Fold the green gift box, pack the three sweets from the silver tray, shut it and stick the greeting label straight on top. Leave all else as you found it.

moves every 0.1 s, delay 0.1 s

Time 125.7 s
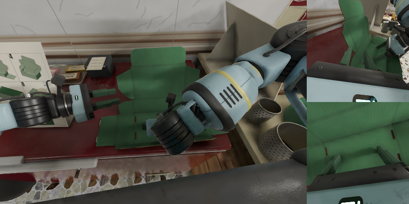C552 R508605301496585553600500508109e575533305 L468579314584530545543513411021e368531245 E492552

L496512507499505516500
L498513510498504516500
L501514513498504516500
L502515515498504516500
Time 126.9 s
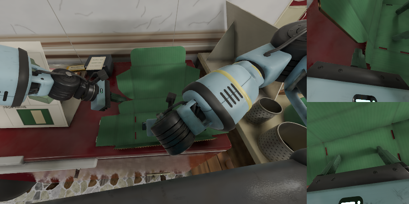C552 R508605301496585553600500508109e576533305 L470600324563571531519526405000e394509266 E492552

L498502485499500500500e494498494
L498500486e494497493
L499498487e495496493
L501495488e496495493
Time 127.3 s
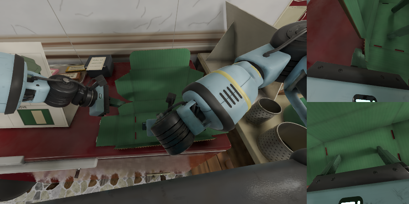C552 R508605301496585553600500508109e576533305 L470599318563571532519525405000e392507263 E492552

L503494489e497494494
L505494490e499494496
L506494491
L508495491
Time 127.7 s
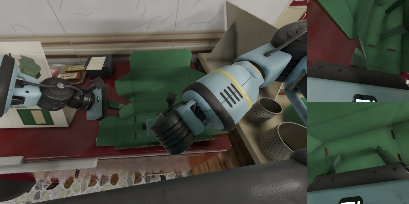C552 R508605301496585553600500508109e576533305 L471596313563571532519525405000e392505262 E492552

L509496492
L511496493
L511497494
L512498495
